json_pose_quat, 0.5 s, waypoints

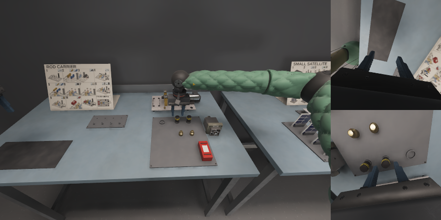R 714 -69 69, 0 0 -100, -5 100 0, 44. L 527 638 215, 0 0 -100, 100 6 0, 62. Base. Head 0 38. Camera 147 4 540, 79 0 -62, 0 -100 0
{"right": {"position": [0.714, -0.069, 0.069], "rotation": [0.000, -0.023, 1.000, 0.001], "gripper": 0.044}, "left": {"position": [0.527, 0.638, 0.215], "rotation": [0.001, 0.686, 0.727, -0.002], "gripper": 0.062}, "base": [0.000, 0.000, 0.000], "head": [-0.003, 0.658]}

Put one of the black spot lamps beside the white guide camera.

{"right": {"position": [0.714, -0.070, 0.045], "rotation": [0.002, -0.027, 1.000, 0.001]}, "left": {"rotation": [0.001, 0.686, 0.727, 0.000]}}
